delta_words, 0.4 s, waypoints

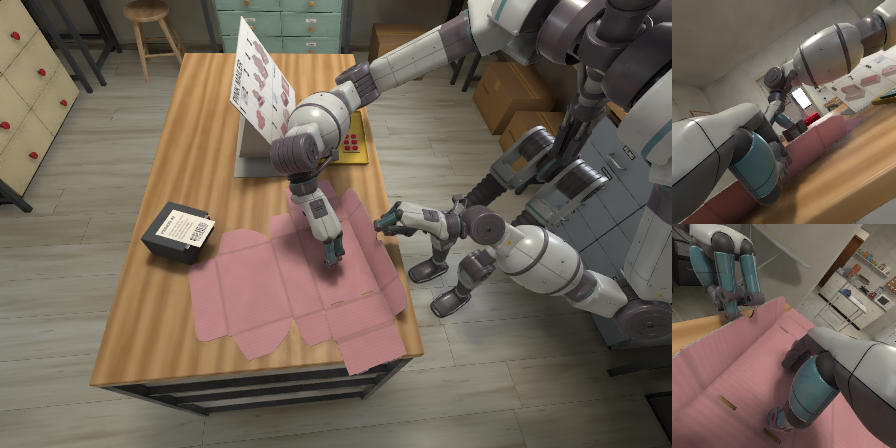R 14 732 432, 0 100 0, 46 0 -89, 77, tips 21 10 153, 30 105 154, 6 108 154. L 149 703 459, -70 72 0, 72 70 -1, 0, tips 30 -54 100, 26 -59 153, 8 -54 93. Base. Camera 1574, 5 83 56, 100 -6 0

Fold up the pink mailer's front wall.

R down 7 tipaway 0 open 3t500498500i500502500m500500500 L left 18 up 6 near 7 tipaway 0t501500501i500499500m500500500 B500500500
